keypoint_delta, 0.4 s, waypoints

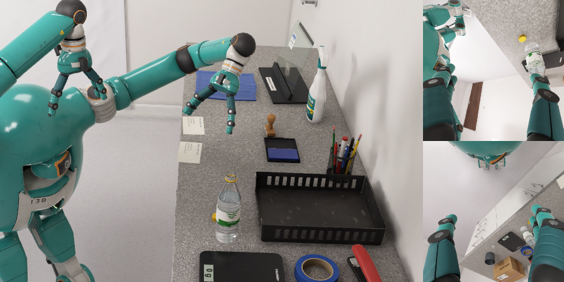R -301 754 1380, 0 100 0, 70 0 72, 126, tips 0 -75 146, 12 74 147, -12 74 147. L 39 877 1537, -38 80 -46, 81 5 -59, 126, tips 0 75 145, 12 -74 147, -12 -74 147. Camera 1126, 3 53 85, 100 -5 0

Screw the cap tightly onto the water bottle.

R500501499499499501499499501 L508557392523556591489485490
